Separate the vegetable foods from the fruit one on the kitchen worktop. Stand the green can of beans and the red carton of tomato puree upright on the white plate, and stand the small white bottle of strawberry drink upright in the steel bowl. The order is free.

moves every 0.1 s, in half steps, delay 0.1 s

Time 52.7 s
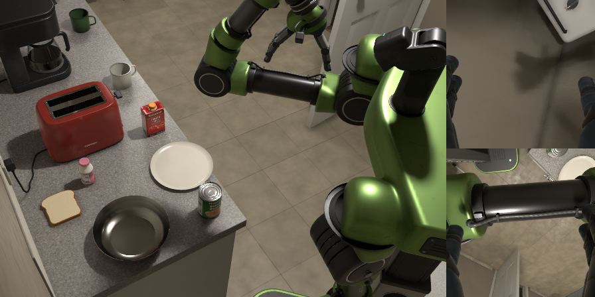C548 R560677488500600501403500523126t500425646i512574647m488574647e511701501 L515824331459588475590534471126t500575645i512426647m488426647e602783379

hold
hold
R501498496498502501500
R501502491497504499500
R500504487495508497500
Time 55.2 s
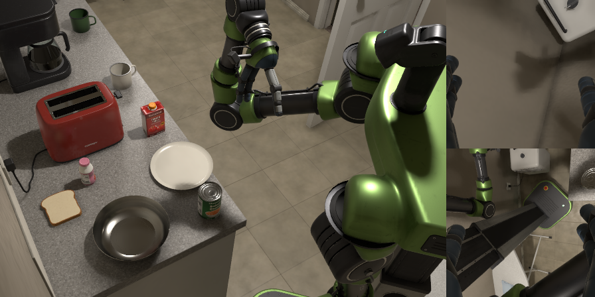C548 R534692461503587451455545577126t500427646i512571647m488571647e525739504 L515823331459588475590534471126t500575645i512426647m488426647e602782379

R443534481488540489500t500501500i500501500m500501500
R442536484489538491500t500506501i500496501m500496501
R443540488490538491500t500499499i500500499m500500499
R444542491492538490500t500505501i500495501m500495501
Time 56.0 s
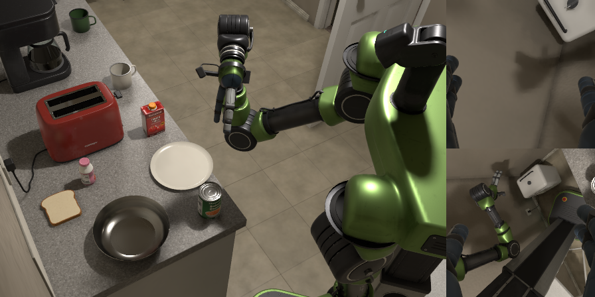C548 R513706458490581442498558582123t500430646i512569647m488569647e537757499 L515823331459588475590534471126t500575645i512426647m488426647e602782379

R459556497501536489500i500499500m500499500
R463560498501536489500i500499500m500499500
R468562500502534489500m500501500
R472564505504534486500t500504501i500497501m500497501
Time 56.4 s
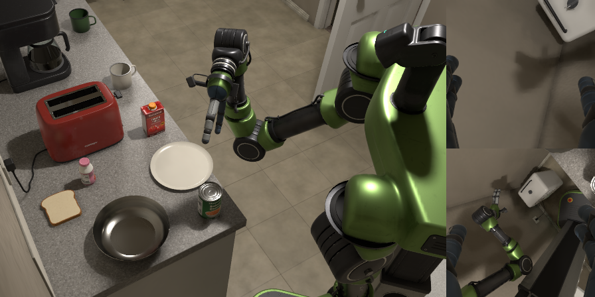C548 R505716458484582445520557580123t500429646i512569647m488568647e544764495 L515823331459588475590534471126t500575645i512426647m488426647e602782379

R473566507506532487500t500501499i500500499m500499500
R475570508506532487500t500504501i500496501m500496501
R478574510508532487500t500499499i500501499m500501499
R484578508510530486500i500501500
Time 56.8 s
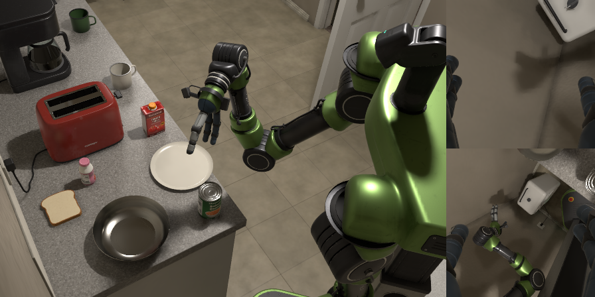C548 R500726459481584450537553576118t500431646i512567647m488567647e550769492 L515823331459588475590534471126t500575645i512426647m488426647e602782379

R490580508512530485500i500501500
R494582508514528485500t500500499
R500582513514528485500t500501500m500499500
R504582513516526484500m500499500
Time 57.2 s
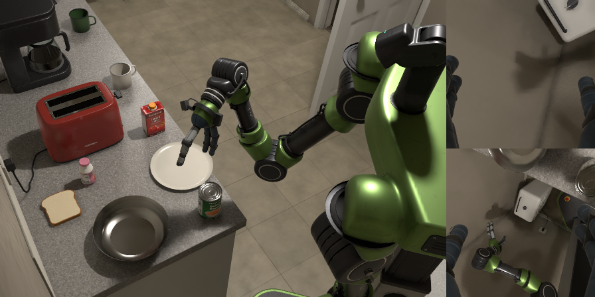C548 R498740461481589458554545571120t500431645i512568647m488568646e559775488 L515823331459588475590534471126t500575645i512426647m488426647e602782379

R510584516518526483500
R516584516520524483500
R522582516520522485500t500501500m500499500
R524576515520520485500i500499500
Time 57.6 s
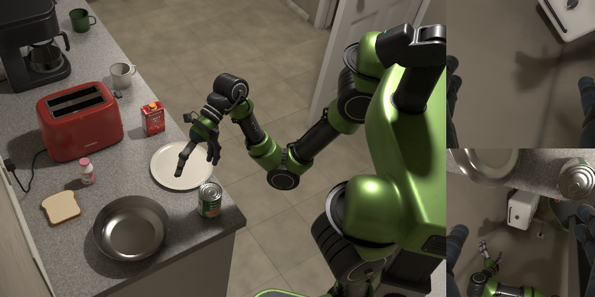C548 R498755464485594470569532565119t500432646i512567647m488567646e568780484 L515823331459588475590534471126t500575645i512426647m488426647e602782379

R524570515520520485500
R525564517519518487500m500501500
R529558518519516487500m500501500
R530550519518512490500
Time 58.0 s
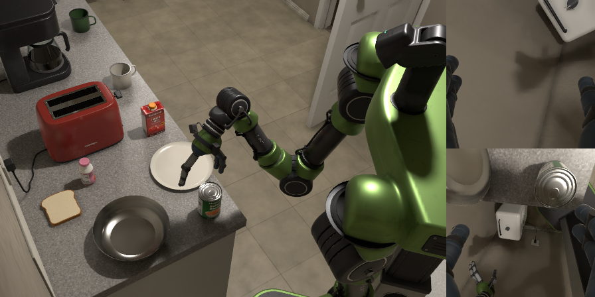C548 R503769467492598483579517559117t500433646i512566647m488567646e580783480 L515823331459588475590534471126t500575645i512426647m488426647e602782379

R529544518516512490500m500499500
R526538514514510491500m500499500
R525534513514508491500
R521528512512506492500
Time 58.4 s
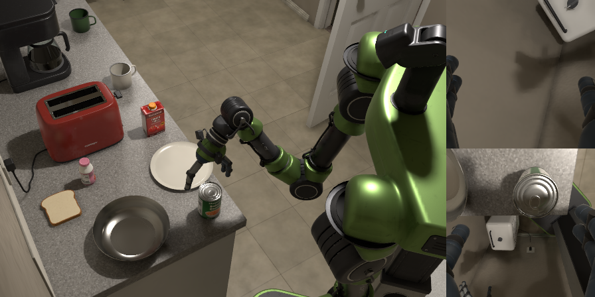C548 R507776470496600492583508555117t500433646i512566647m488566646e585784479 L515823331459588475590534471126t500575645i512426647m488426647e602782379

R518522509511506494500
R515516508507504496500
R513512506506504498500
R508508504504502499500
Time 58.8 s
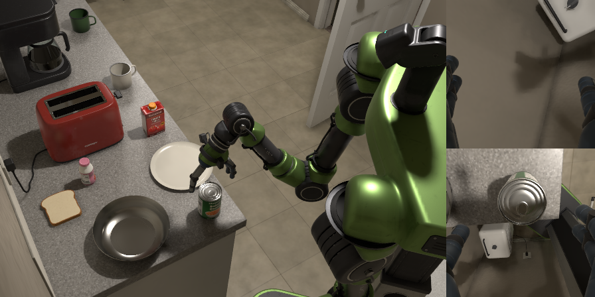C548 R510781472500600498586501552117t500433646i512566647m488566646e589785478 L515823331459588475590534471126t500575645i512426647m488426647e602782379

hold
hold
hold
hold
hold
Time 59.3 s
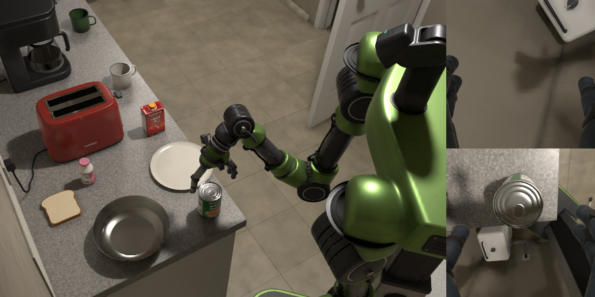C548 R511782473501600500586499551117t500433646i512566647m488566646e590785478 L515823331459588475590534471126t500575645i512426647m488426647e602782379

R504498501
hold
R506498500
R504498499
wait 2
R502502499
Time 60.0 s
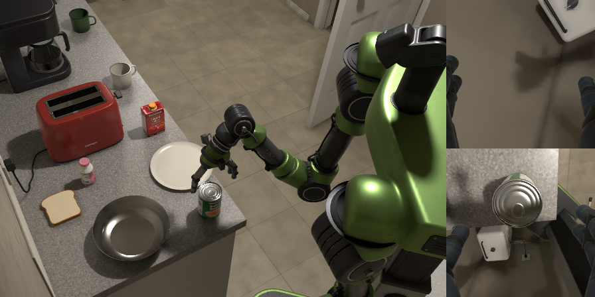C548 R511782473501600500586499551117t500433646i512566647m488566646e590785478 L515823331459588475590534471126t500575645i512426647m488426647e602782379

R500506500
R498514501
R499522503m500499500
R499532503t500506501i500496501m500495501
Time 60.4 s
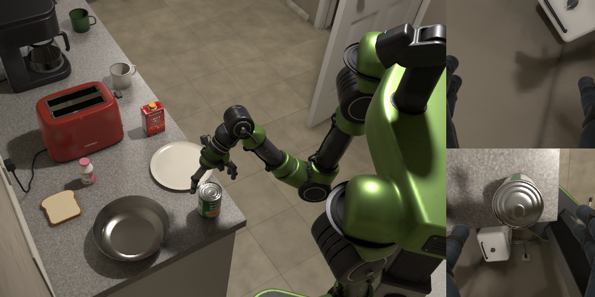C548 R510784473501600500586499551117t500433646i512566647m488566647e591785478 L515823331459588475590534471126t500575645i512426647m488426647e602782379

R501540504t500503500i500498500m500497500
R499546504500500500500t500505501i500497501m500496501
R500550506t500513502i500490502m500490502
R499554504t500502499i500497499m500498499
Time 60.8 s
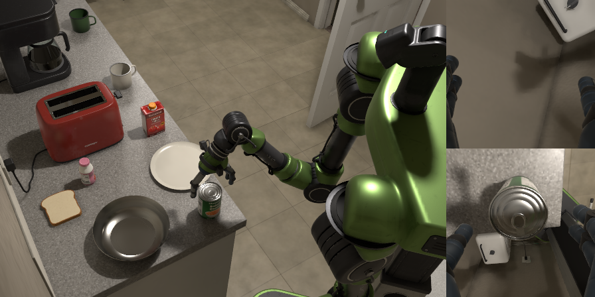C548 R510790473501600500586499551108t500438646i512563648m488561647e595786478 L515823331459588475590534471126t500575645i512426647m488426647e602782379

R499556504t500501499m500498499
R498558501i500500498
R500558500t500504500i500498500m500497500
R501548497t500514501i500490502m500490501
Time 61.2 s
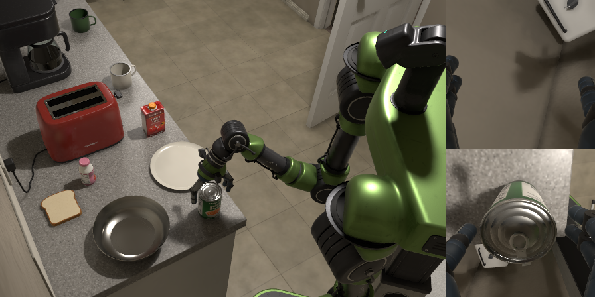C548 R509800474501600500586499551100t500441646i512559647m488558647e600786477 L515823331459588475590534471126t500575645i512426647m488426647e602782379

R503536497t500503500i500496500m500497500
R501520497t500495499i500501499m500503499
Rt500492499m500505499
R502502499
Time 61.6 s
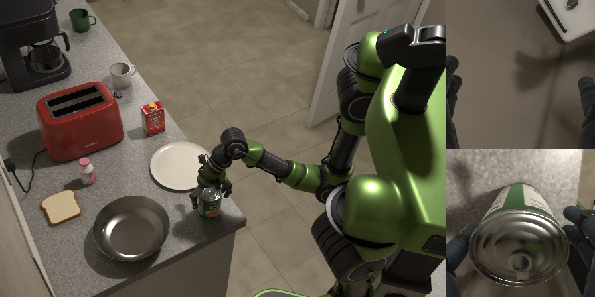C548 R510806473501600500586499551094t500444646i512555647m488555647e604786477 L515823331459588475590534471126t500575645i512426647m488426647e602782379

Rt500504500i500496500m500495500
Rt500511500i500488500m500487500
Rt500511500i500488500m500487500
Rt500511500i500488500m500488500
